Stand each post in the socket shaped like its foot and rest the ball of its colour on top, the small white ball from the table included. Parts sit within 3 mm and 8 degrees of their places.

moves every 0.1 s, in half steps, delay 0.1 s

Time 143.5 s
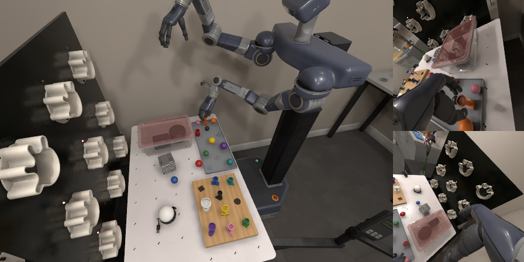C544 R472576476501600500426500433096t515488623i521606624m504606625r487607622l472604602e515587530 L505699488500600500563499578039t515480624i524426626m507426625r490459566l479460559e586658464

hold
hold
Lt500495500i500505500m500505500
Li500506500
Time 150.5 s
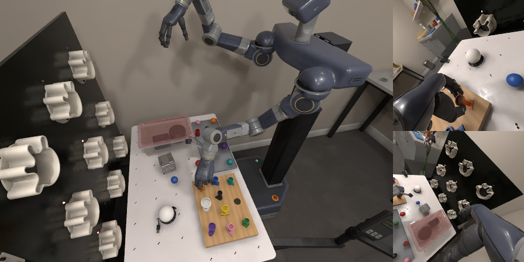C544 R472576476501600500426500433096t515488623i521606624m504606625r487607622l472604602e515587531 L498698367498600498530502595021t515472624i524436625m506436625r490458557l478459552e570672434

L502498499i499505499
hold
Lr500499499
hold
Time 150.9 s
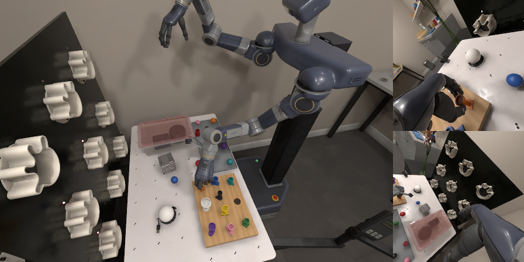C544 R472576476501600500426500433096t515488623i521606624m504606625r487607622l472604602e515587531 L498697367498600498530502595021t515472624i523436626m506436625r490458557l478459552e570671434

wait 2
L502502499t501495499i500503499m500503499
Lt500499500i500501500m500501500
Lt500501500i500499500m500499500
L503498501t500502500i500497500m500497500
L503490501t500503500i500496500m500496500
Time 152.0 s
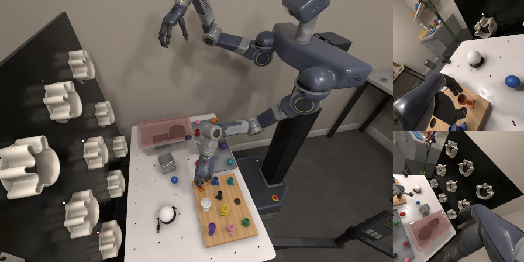C544 R472576476501600500426501433096t515488623i521606624m504606625r487607622l472604602e515587531 L498691370498600498528502596036t514478624i524427626m506427625r490459558l478459553e569670435

L496460587500490500500l500501502
L495470598500488500500r500501503l500500502
L493478600502488499500r500500502e502478541
L493482600502488499500r500500502e500474542
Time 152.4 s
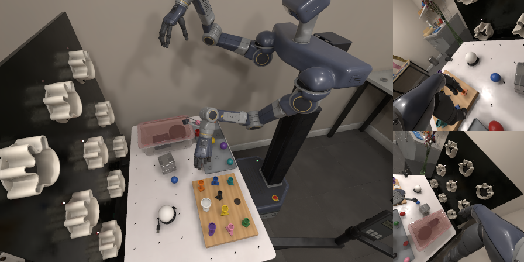C544 R472576476501600500426500433096t515488623i521606624m504606625r487607622l472604602e516587531 L497684389498600498521502598038t514479624i524426626m506426625r490460564l478460557e569667442

L494486602502488499500l500500502
L497490604501488497500r500500501
L496494602501488497500r500500501
L496498602502486499500l501500501
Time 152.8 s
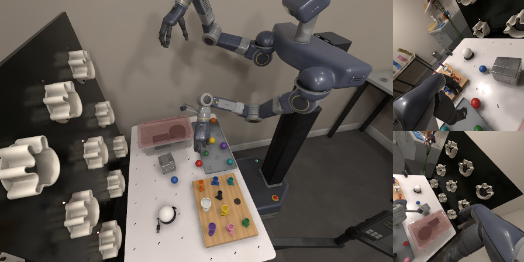C544 R472576476501600500426500433096t515488623i521606624m504606625r487607622l472604602e515587531 L495681412499600498511502599039t514479624i524426626m506426625r490460565l478460559e571662450

L498500601502486499500l501501501
L497502599502488499500e494462535
L495506600502488499500
L495510600502488499500
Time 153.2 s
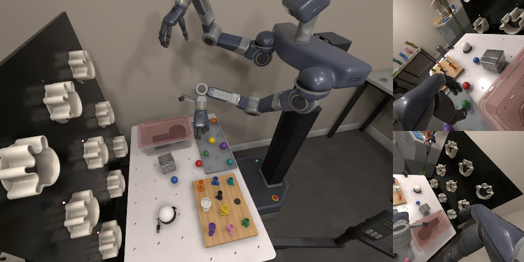C544 R472576476501600500426500433096t515488623i521606624m504606625r487607622l472604602e515587531 L494681434499600499501501600039t514479624i524426626m506426625r490460566l479461560e570656457

L495514598503490501500
L495524598503490501500
L497534591502490499500
L499546563502492499500
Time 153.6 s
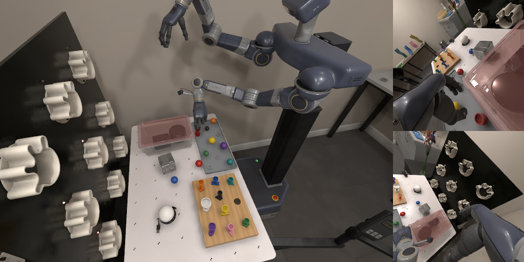C544 R472576476501600500426500433096t515488623i521606624m504606625r487607622l472604602e515587531 L493686456499600499493501600039t514479624i524426626m506426625r490460566l479461560e567647462

L498554534
L500550513503498501500
L503536501
L504520499
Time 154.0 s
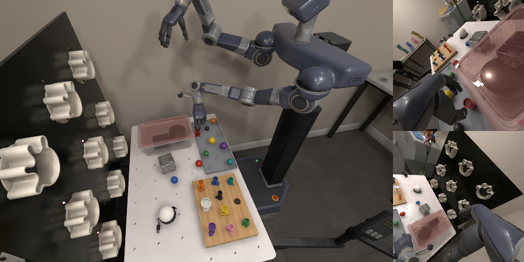C544 R472576476501600500426500433096t515488623i521606624m504606625r487607622l472604602e515587530 L492697463499600499490500599039t514479624i524426626m506426625r490460566l479461560e563643462

L503508497
hold
hold
hold
hold
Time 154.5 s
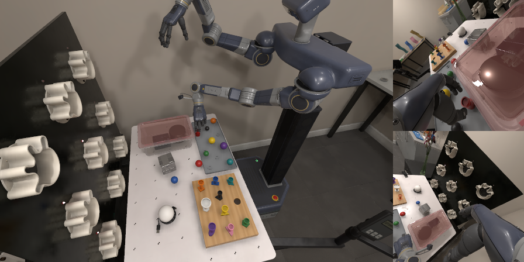C544 R472576476501600500426500433096t515488623i521606624m504606625r487607622l472604602e515587531 L492699463499600500490500599039t514479624i524426626m506426625r490460566l479461560e563644461

L504500499
L504510499
L503530497
L503536495
L503528497
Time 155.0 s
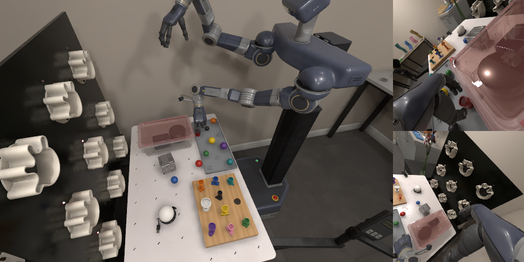C544 R472576476501600500426500433096t515488623i521606624m504606625r487607622l472604602e515587530 L493703463499600500490500600039t514479624i524426626m506426625r490460566l479461560e562645460

L502516499
hold
hold
hold
hold
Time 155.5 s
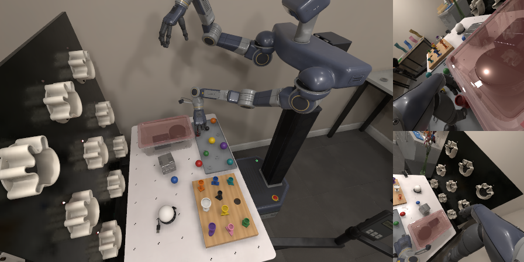C544 R472576476501600500426500433096t515488623i521606624m504606625r487607622l472604602e515587530 L492706463499600500490500599039t514479624i524426626m506426625r490460566l479461560e561645459

hold
L503498495
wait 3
Lt501496500i500506500m500505500
hold
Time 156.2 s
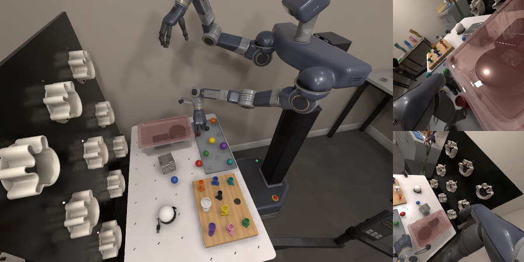C544 R472576476501600500426500433096t515488623i521606624m504606625r487607622l472604602e515587530 L492706463499600500490500599039t514479624i524426626m506426625r490460566l479461560e561645459

Lt500496500i500506500m500505500
Lt500497501i500505500m500505500
Lt500497501m500504500
Lt500496500m500503500
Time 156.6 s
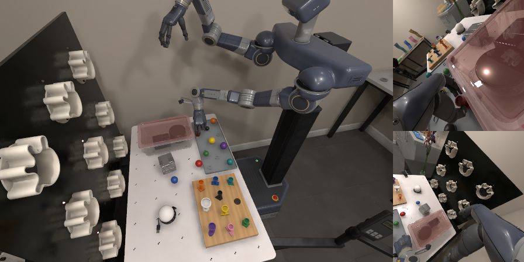C544 R472576476501600500426500433096t515488623i521606624m504606625r487607622l472604602e515587530 L492706463499600500490500599027t515475624i524434626m506433626r490460566l479461560e561645459

Lt500495499i500504499m500503499l500500499
Lt500491497i499506498m500504498r500500497l500500498
L505484496t500493498l501500497
L506462492i499504499m500504499r500500497e510494514
